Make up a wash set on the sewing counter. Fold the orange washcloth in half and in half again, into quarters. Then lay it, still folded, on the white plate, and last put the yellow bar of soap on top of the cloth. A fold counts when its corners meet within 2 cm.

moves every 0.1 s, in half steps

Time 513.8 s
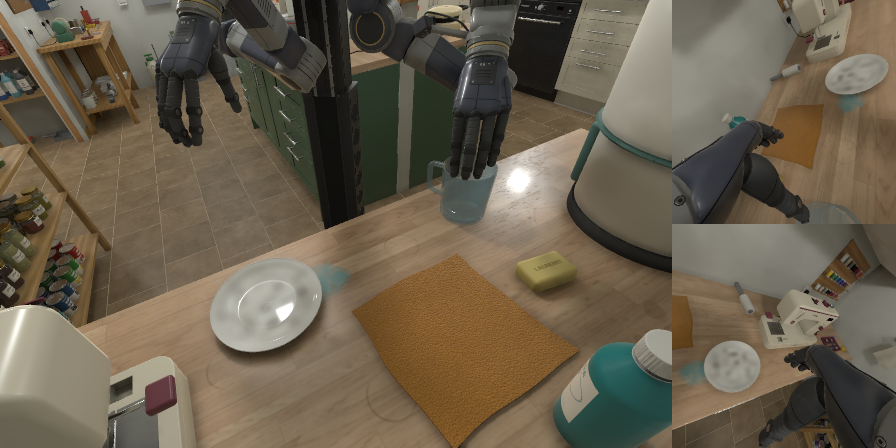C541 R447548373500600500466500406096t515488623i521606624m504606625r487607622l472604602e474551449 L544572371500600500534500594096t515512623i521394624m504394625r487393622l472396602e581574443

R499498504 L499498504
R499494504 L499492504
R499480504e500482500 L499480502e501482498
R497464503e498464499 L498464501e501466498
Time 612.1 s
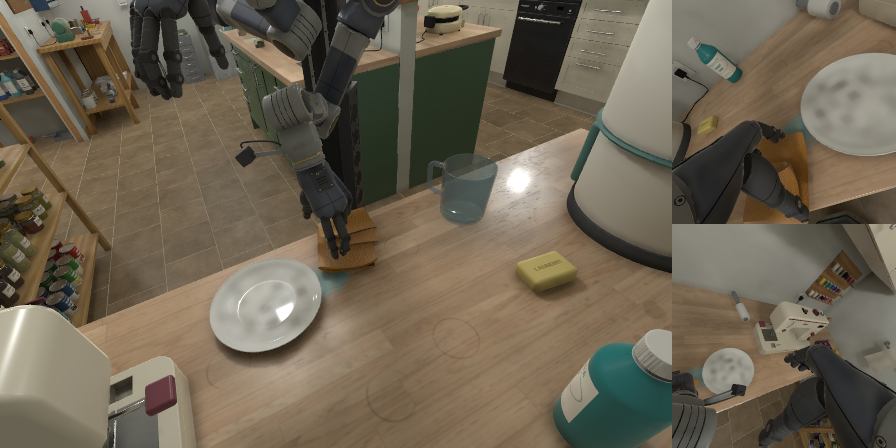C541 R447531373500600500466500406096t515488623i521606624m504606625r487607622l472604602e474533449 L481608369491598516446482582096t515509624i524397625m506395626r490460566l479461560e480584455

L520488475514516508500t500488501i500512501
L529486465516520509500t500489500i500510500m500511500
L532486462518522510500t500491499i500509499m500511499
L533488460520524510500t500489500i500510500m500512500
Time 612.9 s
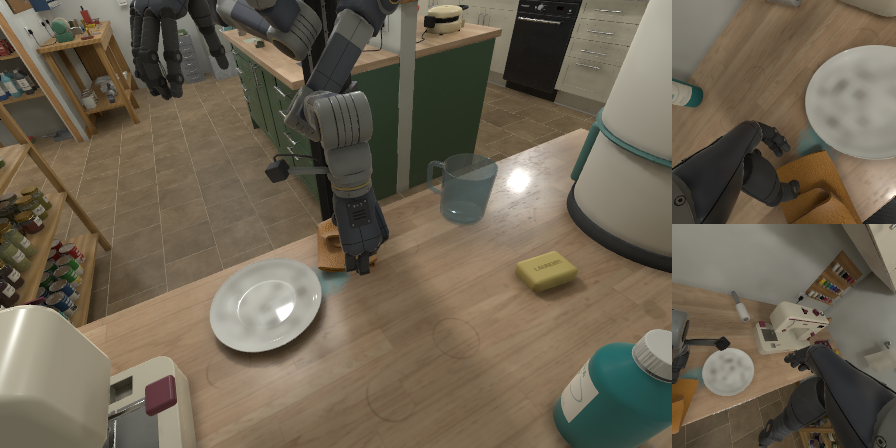C541 R447531373500600500466500406096t515488623i521606624m504606625r487607622l472604602e474533449 L494605352489587549479450584040t515481624i524426626m506426625r490459566l479461560e478570424

L529512459523522507500t500501500i500503500m500502500r500501500
L529514461524522505500t500497499i500504499m500503499
L526514462522522504500t501483497i499511499m500510498r500500498l500499498
L522514467518518503500t500498500i500501500m500501500r500499500l500499500
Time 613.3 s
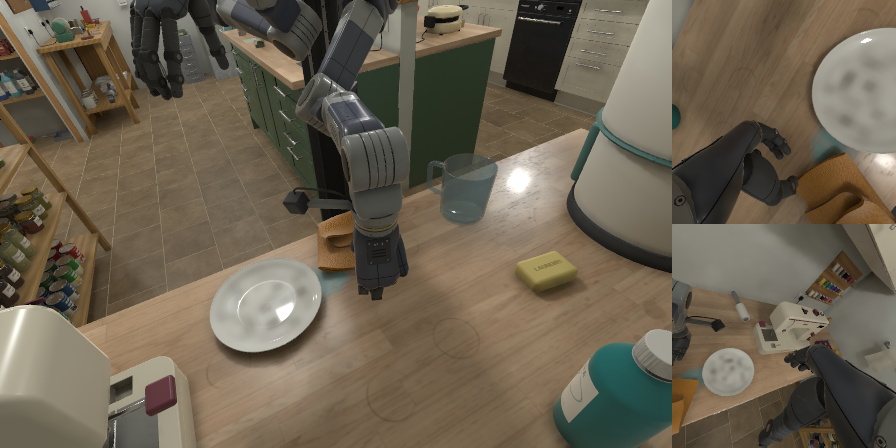C541 R447531373500600500466500406096t515488623i521606624m504606625r487607622l472604602e474533449 L501608344496576565495435576025t515472623i523433625m506432624r490460565l479461559e488559407

L518512476516516503500t501488498i500505499m500505499r500499498l500500499
L510504488t500508502i501495501m500495502r500500501l500500501
Lt500506501m500497501
L497498503498500499500i500495501l500500501
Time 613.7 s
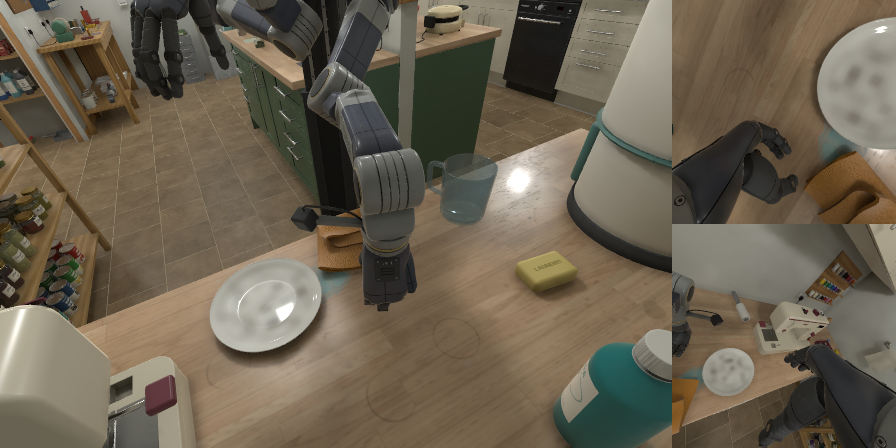C541 R447531373500600500466500406096t515488623i521606624m504606625r487607622l472604602e474533449 L503609341499572569499430572033t515477624i524429626m506428625r490460566l479461559e495554401

hold
hold
hold
hold
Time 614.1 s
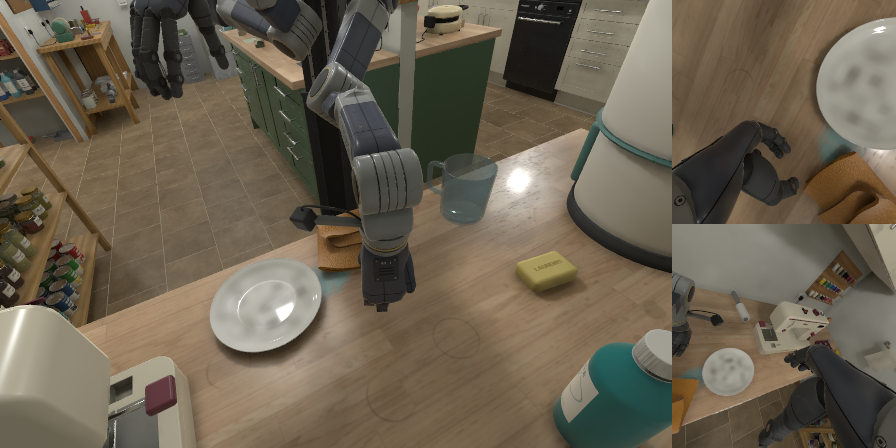C541 R447531373500600500466500406096t515488623i521606624m504606625r487607622l472604602e474533449 L503609341499572569499431572035t515478624i524428626m506428625r490460566l478461560e495554401

hold
L498496506
hold
hold
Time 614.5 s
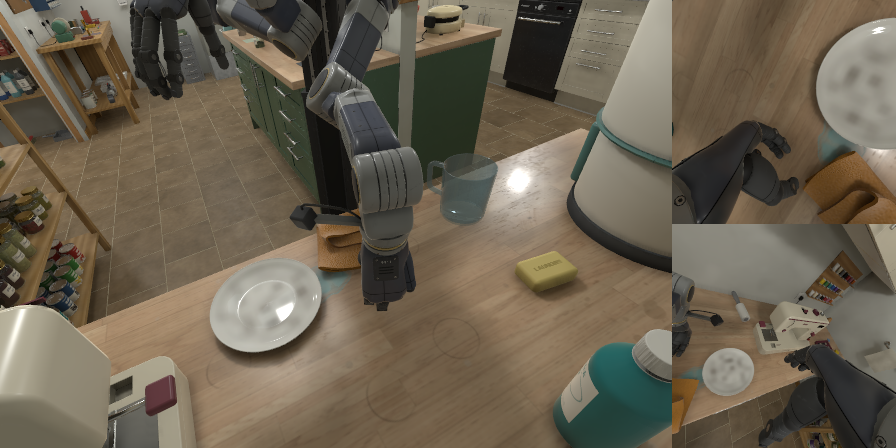C541 R447531373500600500466500406096t515488623i521606624m504606625r487607622l472604602e474533449 L503609341499572569499431572035t515478624i524428626m506428625r490460566l478461560e494554401

hold
L487502509500498500500t500496500i500504500m500503500
L477506514498496499500t500495499i500503499m500502499
L472508517t501483496i499509498m500508498r500500498l501500498
L472506517496498501500t500496500i500503500m500502500r500500501l501500500
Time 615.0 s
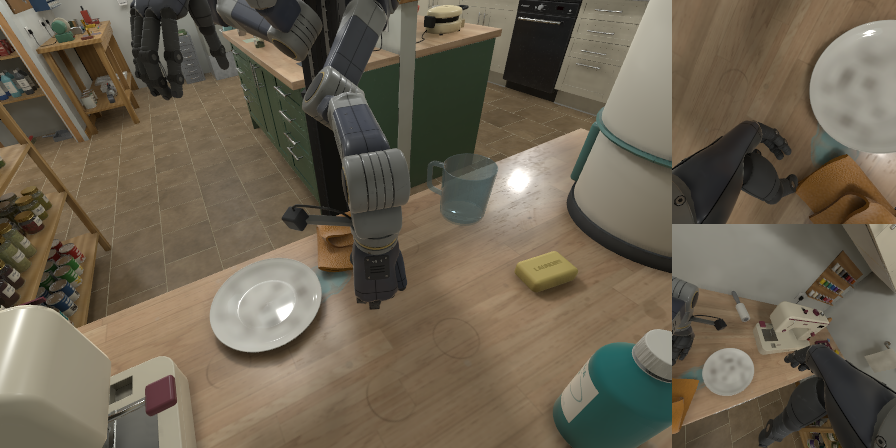C541 R447531373500600500466500406096t515488623i521606624m504606625r487607622l472604602e474533449 L499610343498573569498431573025t515472623i523432625m506431624r490460566l479461559e492556403

L472506517496496501500t501489498i499506499m500506499r500500498l500500498
L472506517498496499500t499508502i501497501m500498501r500500501l500500501e476506516
L473506515498496499500
L472506517498496499500
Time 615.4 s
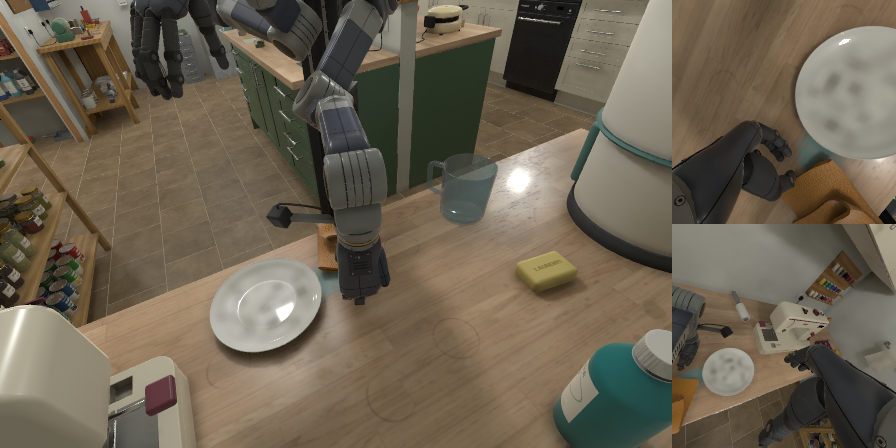C541 R447531373500600500466500406096t515488623i521606624m504606625r487607622l472604602e474533449 L493612346496574567496433574023t515471624i524433625m506433625r490460565l479461559e486559407

L475508520496496499500
L479508523
L484506526
L487506529498500501500
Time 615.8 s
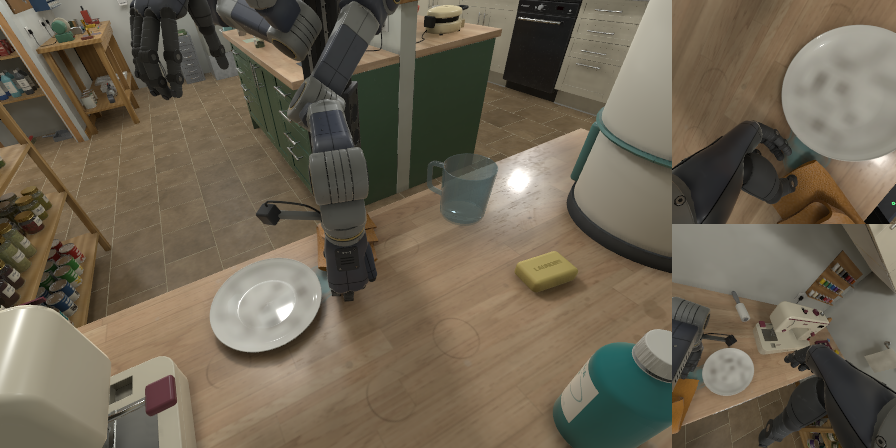C541 R447531373500600500466500406096t515488623i521606624m504606625r487607622l472604602e474533449 L488614350495576565494434575028t515475624i524432625m506432625r490460566l479461559e482562413

L491506531
L492504533498500499500
L496500534
L498500533
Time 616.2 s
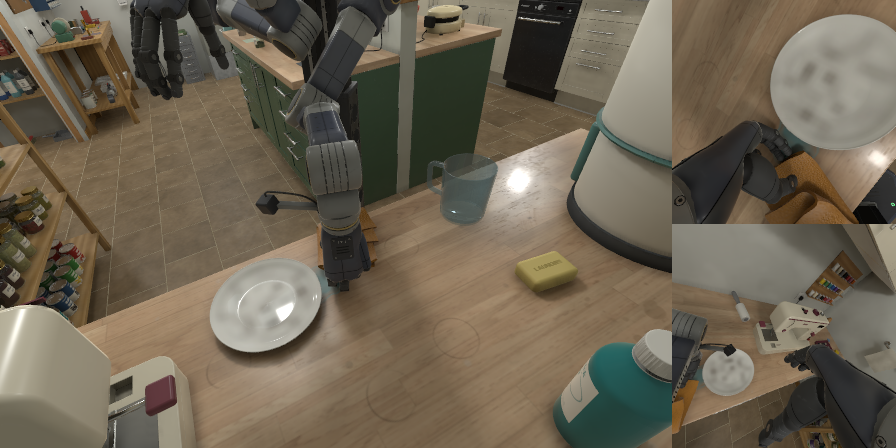C541 R447531373500600500466500406096t515488623i521606624m504606625r487607622l472604602e474533449 L487615356495577564494436577028t515475624i524432625m506432625r490460566l479461559e480567420

L509500526
L521498521
L525498514m500500501
L522498509
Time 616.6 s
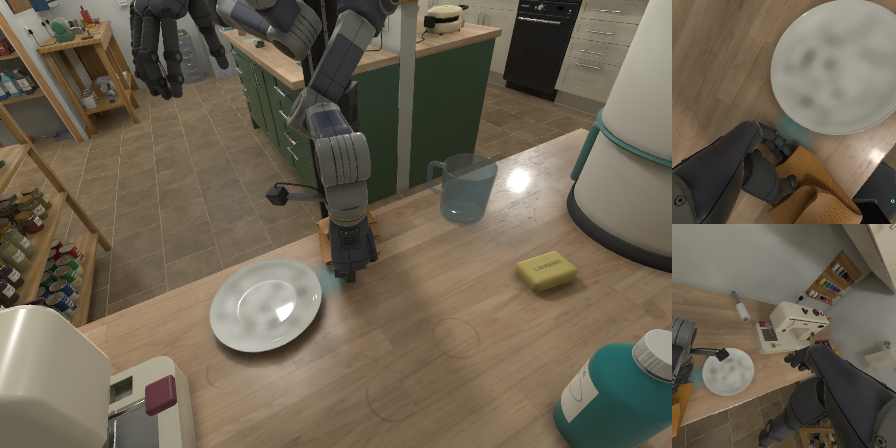C541 R447531373500600500466500406096t515488623i521606624m504606625r487607622l472604602e474533449 L491615360495577564494436577028t515475624i524432625m506432625r490460566l479461559e480570423

L513498506
hold
hold
L503494497494486498500m500499499
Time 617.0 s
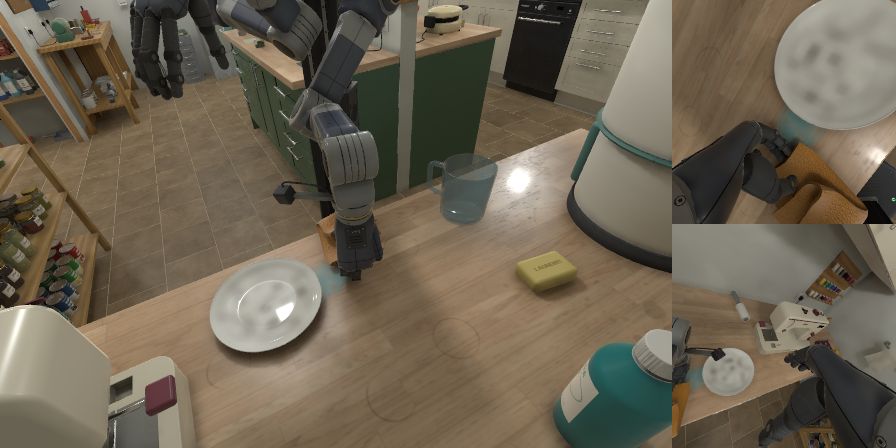C541 R447531373500600500466500406096t515488623i521606624m504606625r487607622l472604602e474533449 L493615361495577564494436576028t515475624i524432625m506432626r490460566l479461559e481571422

L508490494487472496500
L513488500476474495500
L515488507471484493500
L516488511467492492500e495530557
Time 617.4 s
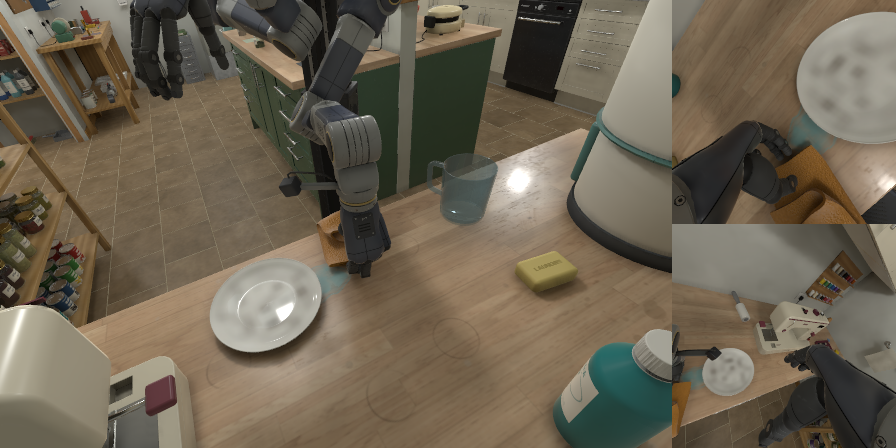C541 R447531373500600500466500406096t515488623i521606624m504606625r487607622l472604602e474533449 L495614359488586550479449583028t515475624i524432625m506431625r490460566l479461559e480574429

L514492515465498492500
L514496517464500489500
L513500519464500489500
L511502520464500489500
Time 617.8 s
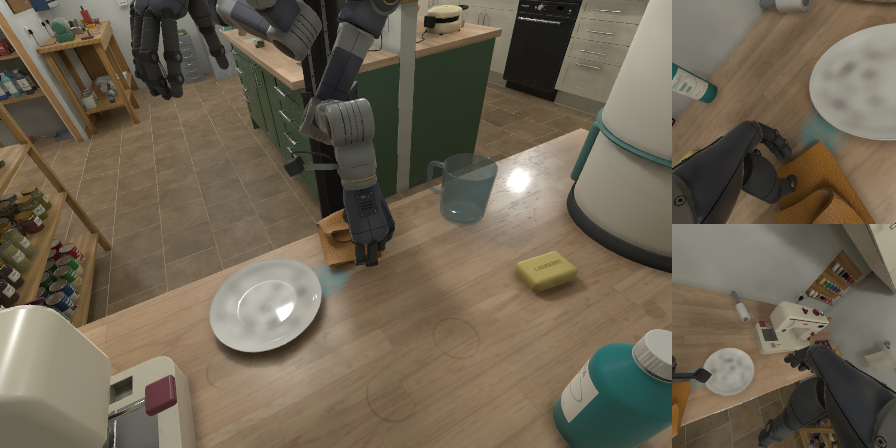C541 R447531373500600500466500406096t515488623i521606624m504606625r487607622l472604602e474533449 L499613361494597524475475594028t515475624i524432625m506431625r490460566l479461559e483584445

L509504519467500490500
L504502514480500496500
hold
L499500502500500500500
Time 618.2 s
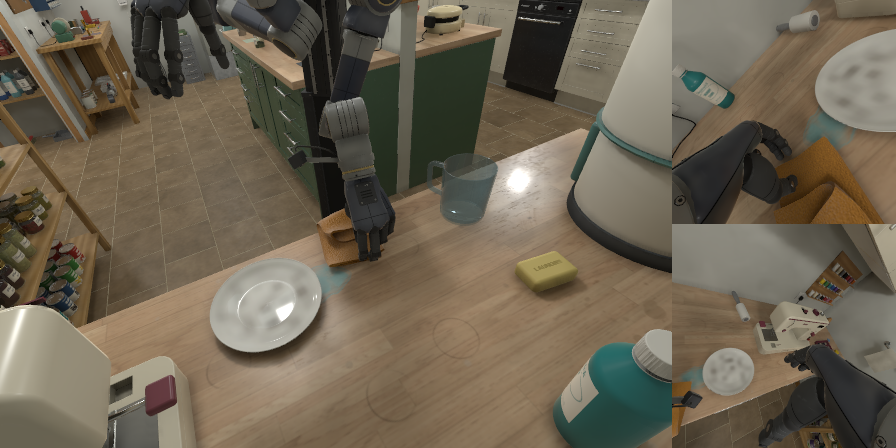C541 R447531373500600500466500406096t515488623i521606624m504606625r487607622l472604602e474533449 L500614363497600508474491596028t515475624i524432625m506431625r490460566l479461559e492590456

hold
L497502503
L498508506
L497516510499502498500
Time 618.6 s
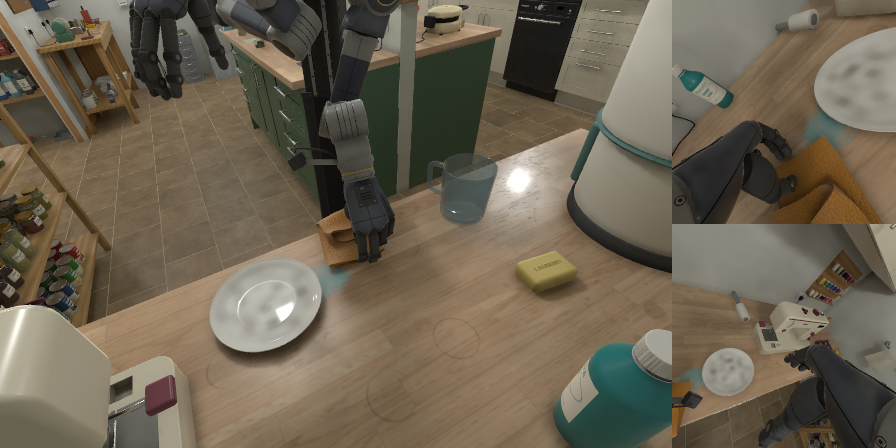C541 R447531373500600500466500406096t515488623i521606624m504606625r487607622l472604602e474533449 L500615363498600509474491596028t515475624i524432625m506431625r490460566l479461559e492590457

L498516508
L499510504500500500500
L499504502
L499502502m500501501
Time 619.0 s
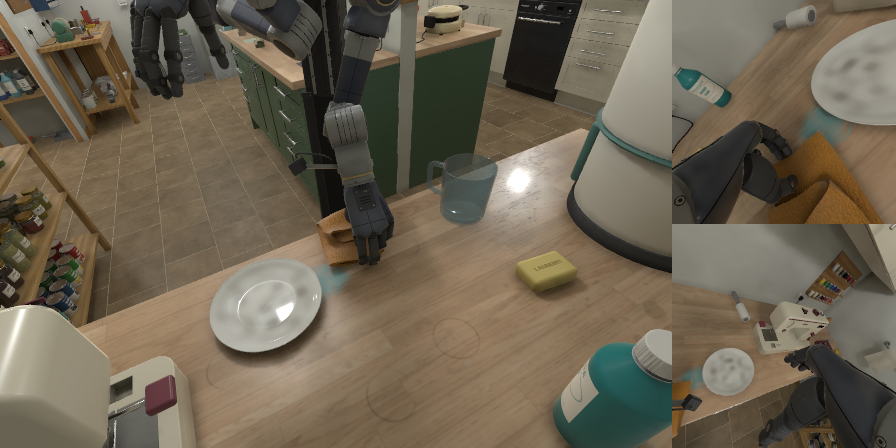C541 R447531373500600500466500406096t515488623i521606624m504606625r487607622l472604602e474533449 L500617364498600508475491596028t515475624i524432625m506431625r490460566l479461559e494591458

L499502502
hold
Lt501499500
L499504504
Lm500499500
L499502502
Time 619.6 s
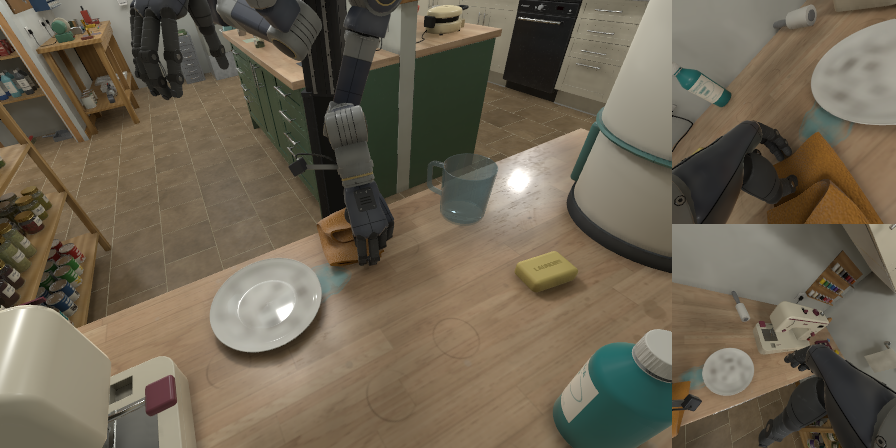C541 R447531373500600500466500406096t515488623i521606624m504606625r487607622l472604602e474533449 L500618364498600508475491596028t515475624i524432625m506432625r490460566l479461559e494591458

hold
hold
Lt501496500i500504500m500503500
L498502506t500495500i500505500m500504500
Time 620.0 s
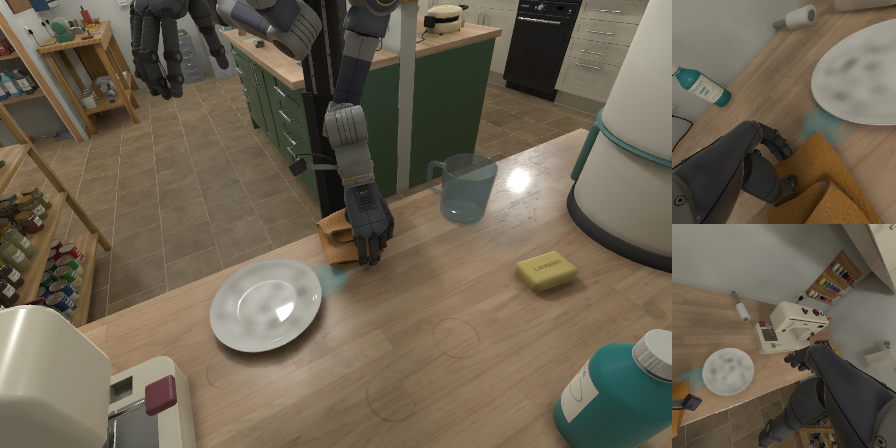C541 R447531373500600500466500406096t515488623i521606624m504606625r487607622l472604602e474533449 L500618364498600509475491596026t515475624i524434625m506433625r490460566l479461559e494591458

L498502508i500505500m500504500
L498502508t500495500i500505500m500504500
L498504508t500495500i500506500m500505500
L498504508t501494500i499507500m500505500
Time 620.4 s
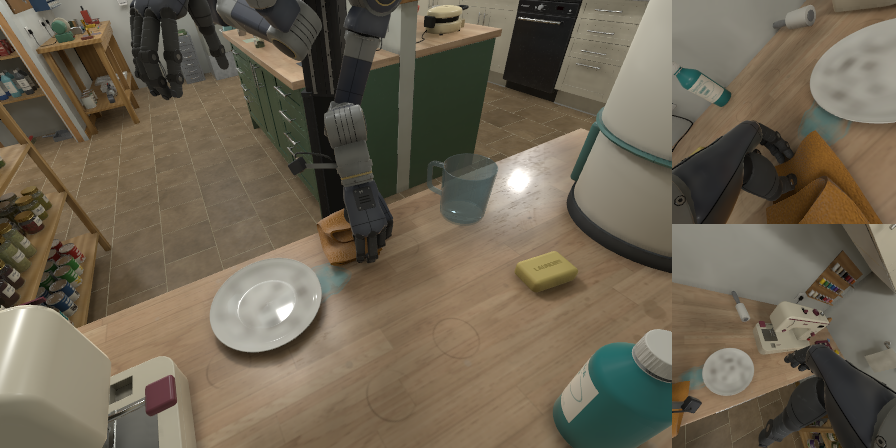C541 R447531373500600500466500406096t515488623i521606624m504606625r487607622l472604602e474533449 L499617365498600508475491596020t514473625i525437626m507437626r490460566l479461559e495591459

L500502508t501498500i499508500m500506500
L499504510t501498499i499509499m500506499
Li499510499m500507499
L498504508i499509498m500507499
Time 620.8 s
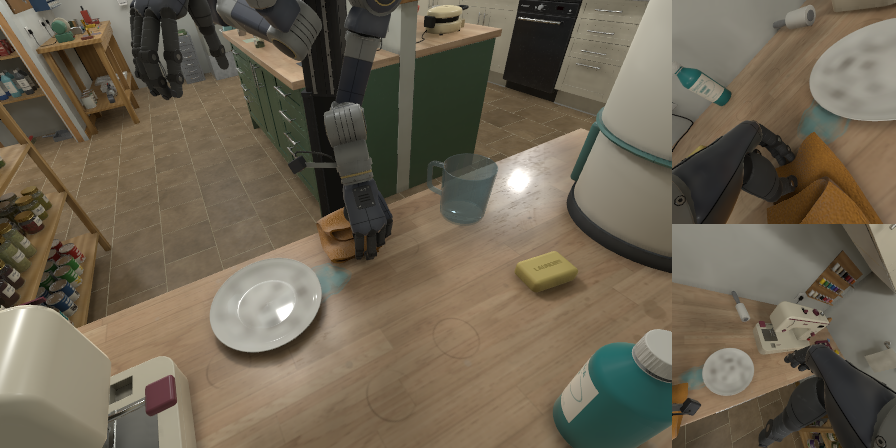C541 R447531373500600500466500406096t515488623i521606624m504606625r487607622l472604602e474533449 L499617366498600508475491596019t514476625i524443627m507441626r490460566l479461559e496591460

Li499504498m500507499
Lm499507499
Lm499507499
Lt502492499i499504499m499504498
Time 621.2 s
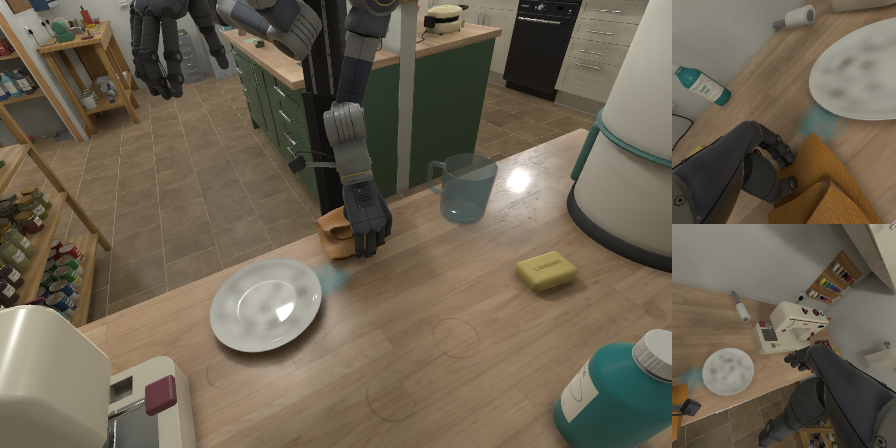C541 R447531373500600500466500406096t515488623i521606624m504606625r487607622l472604602e474533449 L499617366498600508475491596016t514476625i524444626m506445627r490460566l479461559e496591460

Lt502485497i499508498m499506497r500500498l500500499
Lt503479495i498511497m499508495r500500497l501500497
Lt503479494i498511496m499509495
Lt502482495m500509496r500500497
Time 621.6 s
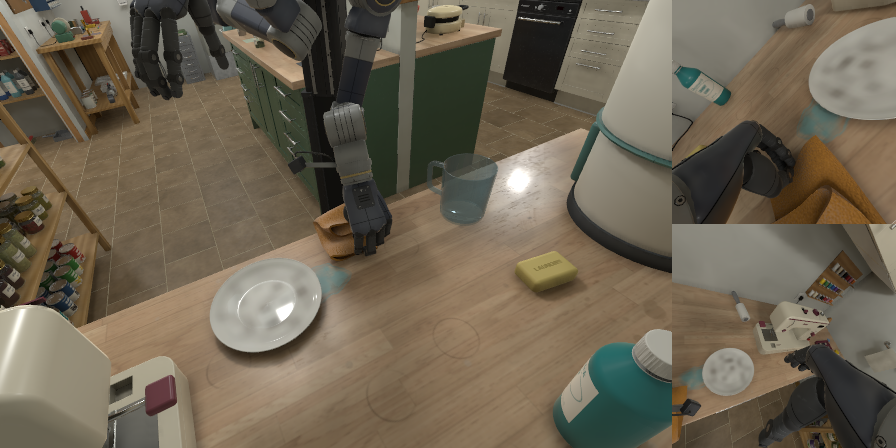C541 R447531373500600500466500406096t515488623i521606624m504606625r487607622l472604602e474533449 L499618366498600509475491596000t516459621i523453624m505451623r490460563l479461557e496592460

Li499506498r500500497l501500498
Ll500500498
Lt502493498i498506498m500503499r500500497l500500498
L499498502m499504499l500500498
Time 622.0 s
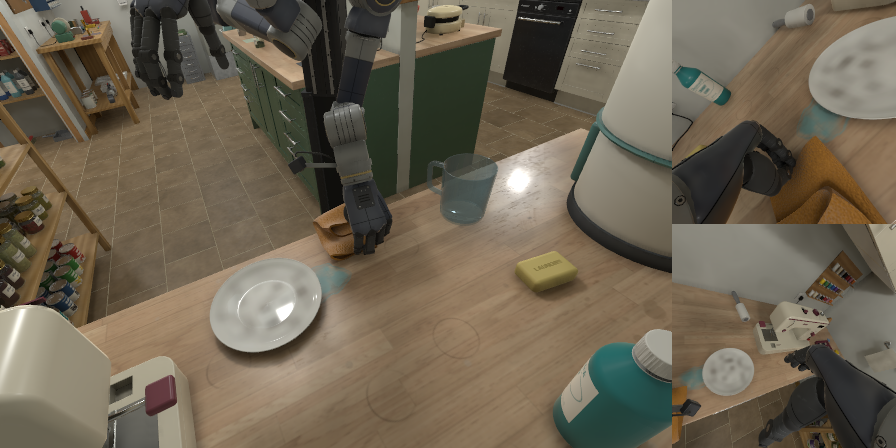C541 R447531373500600500466500406096t515488623i521606624m504606625r487607622l472604602e474533449 L499618366498600509475491596000t515458622i523452624m506454623r490460560l479461555e497592460

L499486502t501497499i499501499m500498500l500500499
L500470500502498501500t500511502i501486503m501484503r500500502l500500502
L493466502511492505500t500524503i502473502m501473503r500499505l500500504
L485470508519486508500t500526503i501473501m501472502
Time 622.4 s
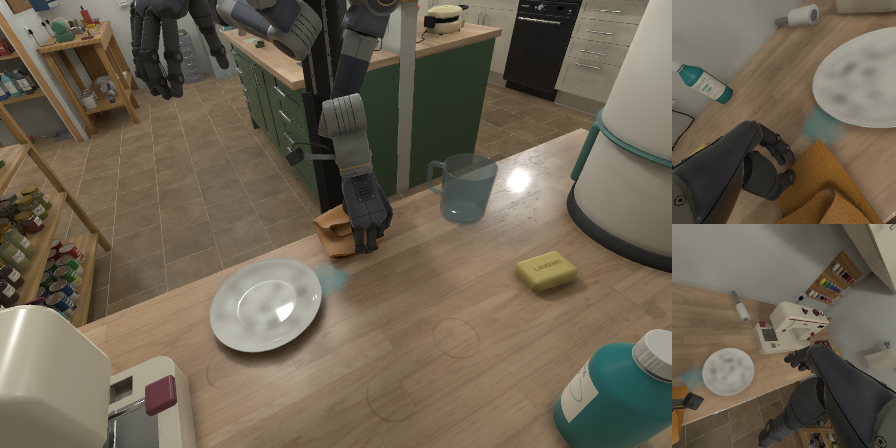C541 R447531373500600500466500406096t515488623i521606624m504606625r487607622l472604602e474533449 L498612366495599514471485595023t515473624i525434627m507434626r490460563l479461557e491590457

L479478513522482509500i499482499m500481500r500499503
L479484515524482509500t500508500i499491499r500500502l500500502
L480488517526482510500
L483488516526484512500r500500502
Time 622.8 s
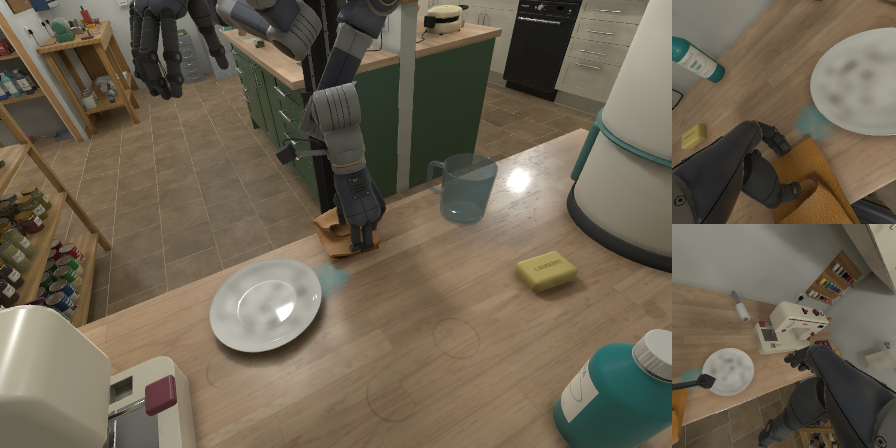C541 R447531373500600500466500406096t515488623i521606624m504606625r487607622l472604602e474533449 L494609370485594531461466585049t515485625i524421626m507421625r490460565l478461559e481583448

L483492514528488512500
L485498514528490512500
L488502513529494513500
L488506511529498515500
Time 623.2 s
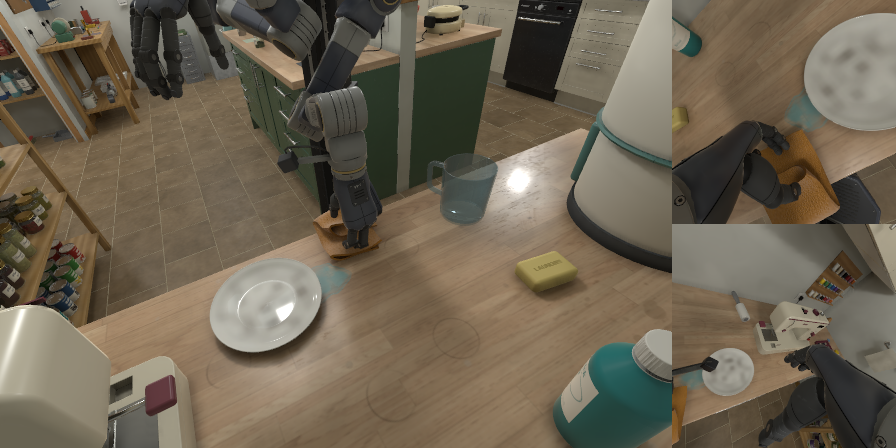C541 R447531373500600500466500406096t515488623i521606624m504606625r487607622l472604602e474533449 L491609373474583549460444573049t515486625i524421626m507421625r490459566l478461559e477577439

L488506511528500517500
L490508512526500516500
L493504510520500510500
hold
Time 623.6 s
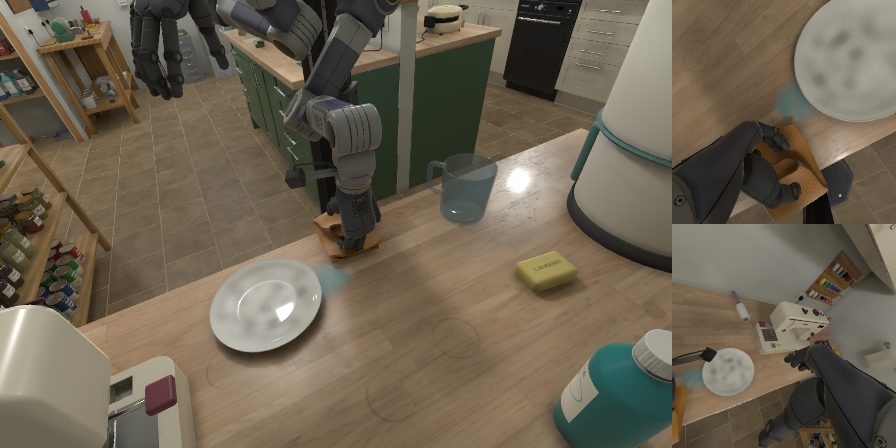C541 R447531373500600500466500406096t515488623i521606624m504606625r487607622l472604602e474533449 L489610375466571562466429562049t515486625i524421626m507421625r490459566l478461559e476573432

hold
L504486493489510497500
L511476484480522492500
L511476484478528491500
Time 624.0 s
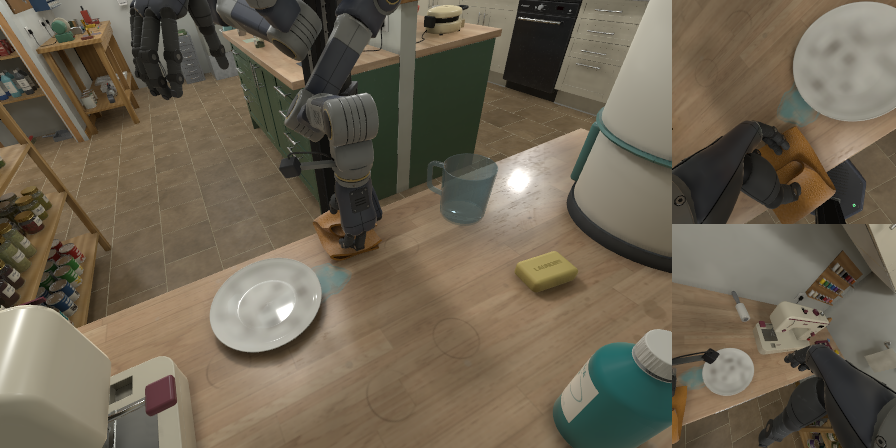C541 R447531373500600500466500406096t515488623i521606624m504606625r487607622l472604602e474533449 L491607372475577558471437572049t515486625i524421626m507421625r490459566l478461559e477574432

L508482488478530496500e501506511
L506490493480530498500e502508513
L505494497482532499500
L503494497482532499500
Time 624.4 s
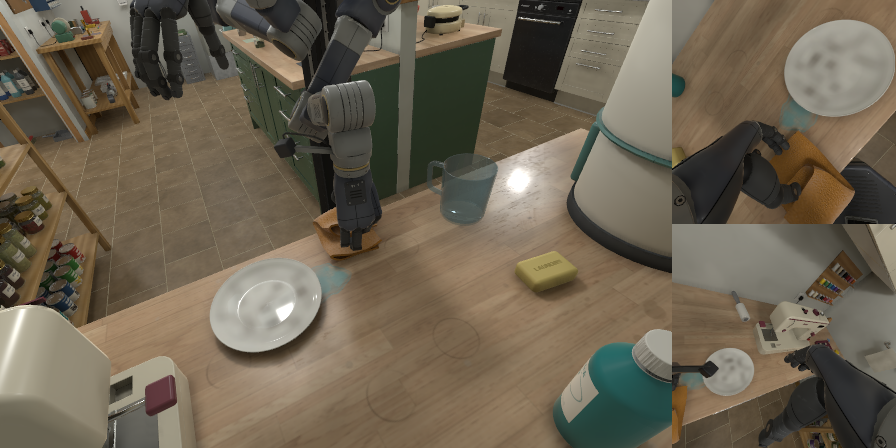C541 R447531373500600500466500406096t515488623i521606624m504606625r487607622l472604602e474533449 L493605370490586550489449585049t515486625i524421626m507421625r490459566l478461559e478576435

L502496499483532501500
L502498499485532502500
L504498501485532502500
L504498501483532501500
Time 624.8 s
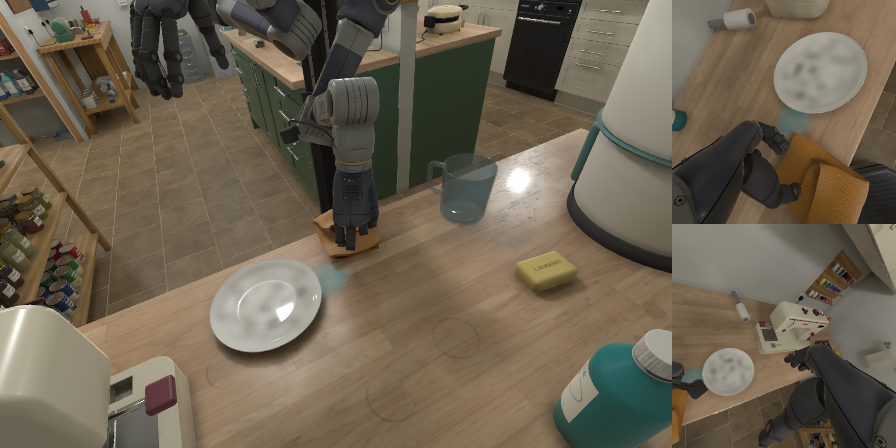C541 R447531373500600500466500406096t515488623i521606624m504606625r487607622l472604602e474533449 L494605369500591541511459591049t515486625i524421626m507421625r490459566l478461559e481579438

L504500501485534502500
L501502502485534502500
L501502502484532504500
L503502503486532504500
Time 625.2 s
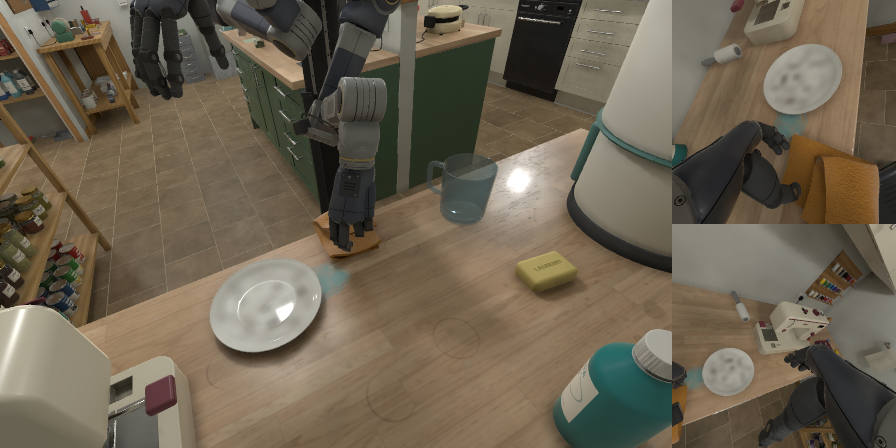C541 R447531373500600500466500406096t515488623i521606624m504606625r487607622l472604602e474533449 L495606368507595529535470589049t515486625i524421626m507421625r490459566l478461559e485583441

L503502503486532504500
L503504503486532504500e510510507
L501504504486534504500
L501504504488534507500
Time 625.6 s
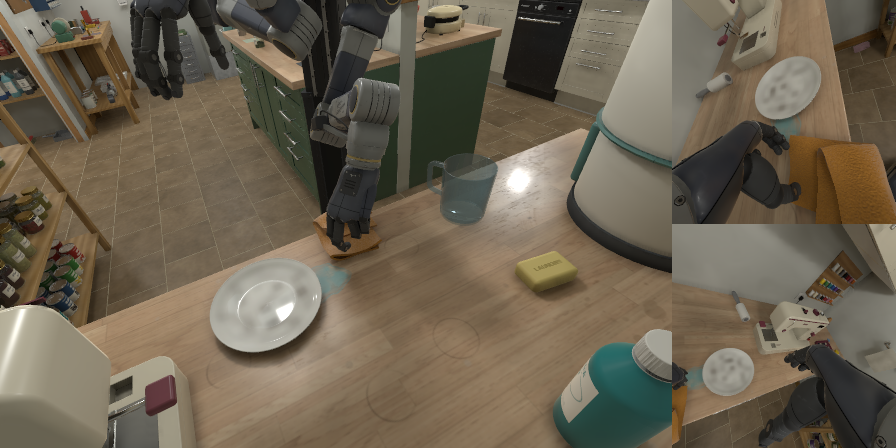C541 R447531373500600500466500406096t515488623i521606624m504606625r487607622l472604602e474533449 L495607368510598517557481580049t515486625i524421626m507421625r490459566l478461559e488585443

L503506505488534507500
L502510507489534507500
L502512509491534510500
L500514508491534510500
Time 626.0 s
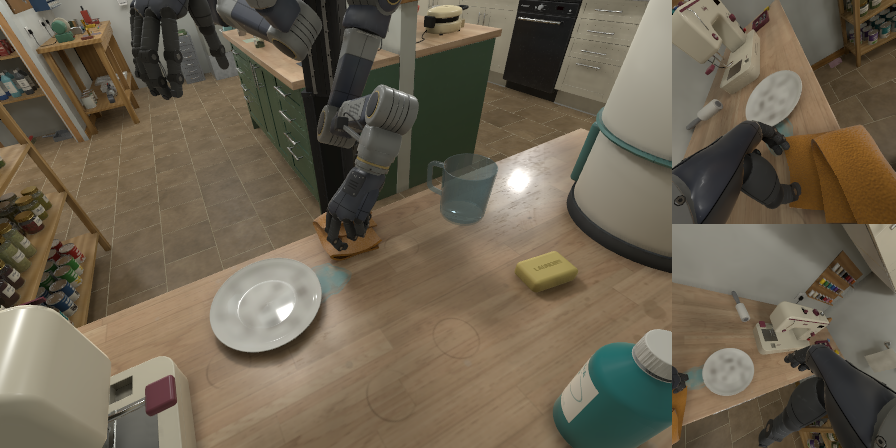C541 R447531373500600500466500406096t515488623i521606624m504606625r487607622l472604602e474533449 L496610369507600507577491563049t515486625i524421626m507421625r490459566l478461559e492587444

L500514506491532510500
L500520508491532510500
L502526509493530508500
L500528506496520505500
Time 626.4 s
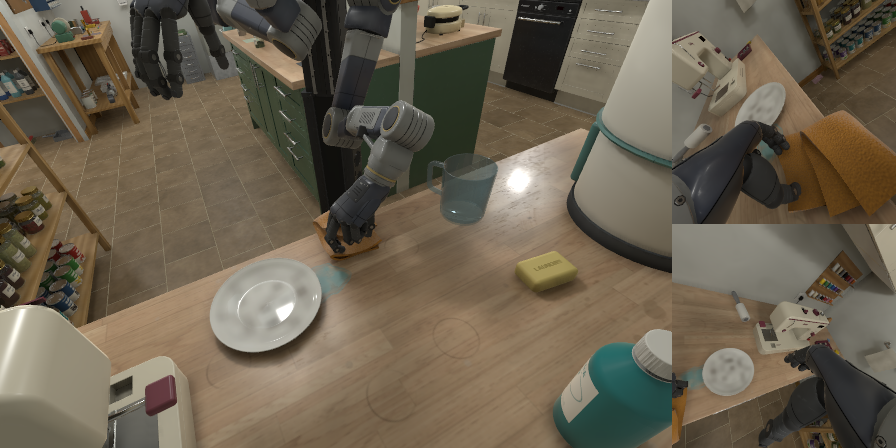C541 R447531373500600500466500406096t515488623i521606624m504606625r487607622l472604602e474533449 L496615369501600500590499544049t515486625i524421626m507421625r490459566l478461559e495589444

L499524504497510503500e501500502
L499514502
hold
hold
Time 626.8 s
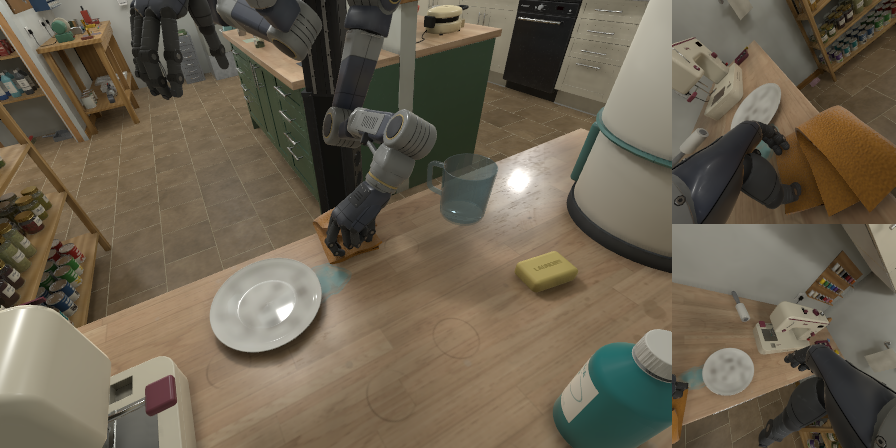C541 R447531373500600500466500406096t515488623i521606624m504606625r487607622l472604602e474533449 L496617369500600499591501541050t515486625i524421626m507421625r490459566l478461559e495589444

hold
L498502506t499500500
L493502515501498498500
L489502528502496499500m499499501
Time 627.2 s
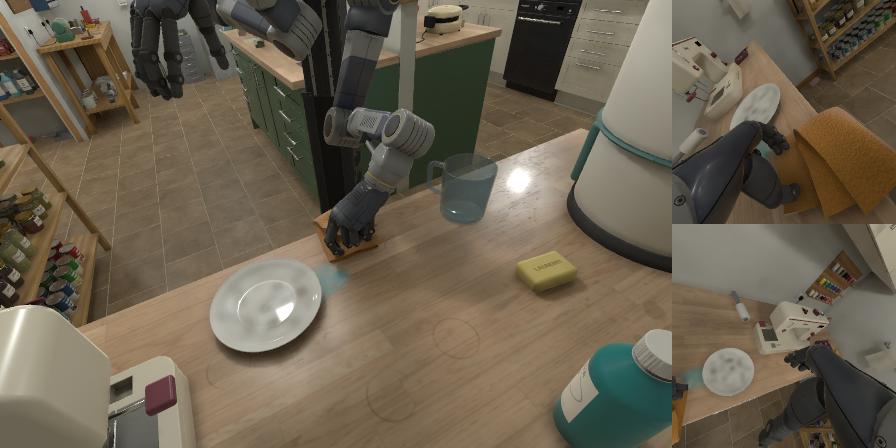C541 R447531373500600500466500406096t515488623i521606624m504606625r487607622l472604602e474533449 L495617371500600499591500542049t514486624i524421626m507421625r490459566l478461559e496589446

L485502535
L485502537500496500500t501500500i500500499
L484502539500494500500m500499500
L486504540502496499500t502500500
